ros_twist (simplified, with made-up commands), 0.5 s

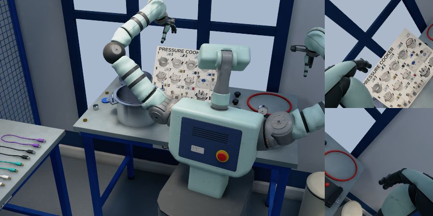R 456 -260 1220, 0 1 -100, 100 0 0, 81, tips 13 -10 103, 18 89 104, 3 90 105. L 420 371 1277, 0 0 -100, -100 0 0, 81, tips 13 31 89, 18 -110 90, 3 -111 91. Base. Camera -1121 -321 1924, 77 37 -52, 42 -91 -1

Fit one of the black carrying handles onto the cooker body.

right_twist: {linear: {x: 0.008, y: -0.192, z: -0.126}, angular: {x: 0.00, y: 0.00, z: 0.00}}
right_gripper: {position: 0.081}
right_thumb: {thumb_x: 0.000, thumb_y: 0.000, thumb_z: 0.000}
right_index: {index_x: 0.000, index_y: 0.000, index_z: 0.000}
right_middle: {middle_x: 0.000, middle_y: 0.000, middle_z: 0.000}
left_twist: {linear: {x: 0.000, y: -0.001, z: 0.000}, angular: {x: 0.00, y: 0.00, z: 0.00}}
left_gripper: {position: 0.081}
left_thumb: {thumb_x: 0.000, thumb_y: 0.000, thumb_z: 0.000}
left_index: {index_x: 0.000, index_y: 0.000, index_z: 0.000}
left_middle: {middle_x: 0.000, middle_y: 0.000, middle_z: 0.000}
cmd_vel: {linear: {x: 0.000, y: 0.000}, angular: {z: 0.000}}
